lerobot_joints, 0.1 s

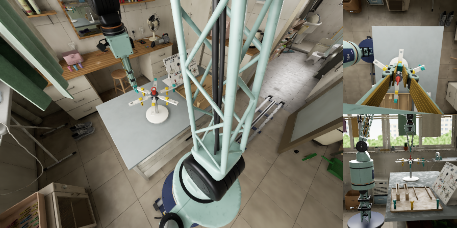R joints -1 14 118 -3 47 -80, 611 -6 1243, 0 -4 -100, 99 -14 1, 19. Torso joints 221. Base. Camera 39 164 1643, 48 -38 -79, -62 -78 0
{"j1.pos": -0.5, "j2.pos": 14.3, "j3.pos": 118.5, "j4.pos": -2.7, "j5.pos": 47.1, "j6.pos": -79.7, "grip.pos": 11, "t1.pos": 221.1, "forward.pos": 0.0, "left.pos": 0.0, "turn_left.pos": 0.0}

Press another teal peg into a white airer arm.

{"j1.pos": -2.7, "j2.pos": 15.8, "j3.pos": 119.0, "j4.pos": -0.3, "j5.pos": 44.9, "j6.pos": -79.8, "grip.pos": 0, "t1.pos": 221.1, "forward.pos": 0.0, "left.pos": 0.1, "turn_left.pos": 0.0}
